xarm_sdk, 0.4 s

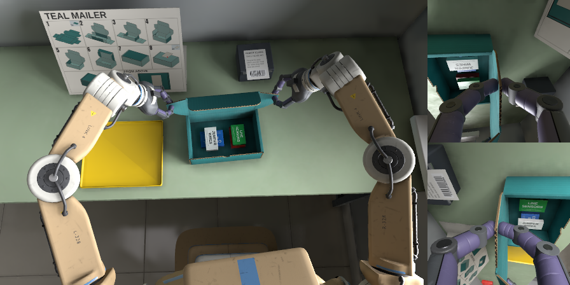R 584 -142 1007, 15 44 -88, -99 6 -13, 0, tips 0 -9 144, 0 5 144. L 567 174 1006, 20 -43 -88, 98 17 14, 0, tips 0 8 146, 0 -6 146. Base. Camera 158 55 1930, 30 -1 -96, -4 -100 0
right.set_servo_cartesian([583.6, -142.0, 1006.6, -171.4, 26.7, -89.8])
right.set_gripper_position(0)
right.move_thumb(0.0, -8.9, 144.2)
right.move_index(0.0, 5.1, 143.9)
left.set_servo_cartesian([566.5, 173.7, 1006.1, 171.3, 26.7, 96.0])
left.set_gripper_position(0)
left.move_thumb(0.0, 7.7, 145.6)
left.move_index(0.0, -6.4, 146.0)
base.move(0.0, 0.0, 0.0)

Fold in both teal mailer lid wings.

right.set_servo_cartesian([559.2, -141.0, 1003.6, -170.3, 28.2, -105.5])
right.move_thumb(0.0, 2.3, 138.5)
right.move_index(0.0, -11.4, 134.9)
left.set_servo_cartesian([543.9, 169.1, 1003.7, 169.8, 28.3, 111.4])
left.move_thumb(0.0, -8.1, 137.8)
left.move_index(0.0, 15.2, 133.9)
base.move(0.1, -0.1, 0.0)
